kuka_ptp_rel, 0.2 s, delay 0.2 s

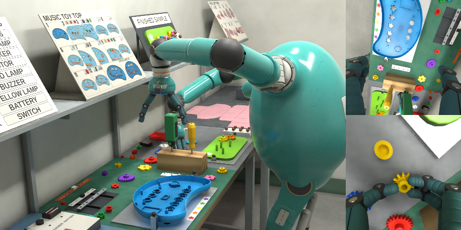R joints 86 11 -87 64 83 -73 -69, 455 76 10, 0 0 -100, -77 64 0, 13, tips 0 -16 129, 12 15 130, -12 13 130. L joints 84 110 -71 119 -72 87 44, 329 422 276, 1 0 -100, 97 26 1, 126, tips 0 75 145, 12 -74 147, -12 -74 147. Torso joints 485. Base. Camera -389 1736 677, 45 -86 -25, -89 -45 -3

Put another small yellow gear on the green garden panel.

R: PTP_REL {A1 0.13, A2 0.12, A3 0.08, A4 0.21, A5 0.06, A6 -0.12, A7 0.08}
R: GRIP(0.0)
R: SET_thumb({thumb_x 0.0, thumb_y 1.0, thumb_z 0.1})
R: SET_index({index_x 0.0, index_y -1.1, index_z -0.5})
R: SET_middle({middle_x 0.0, middle_y -1.0, middle_z -0.2})
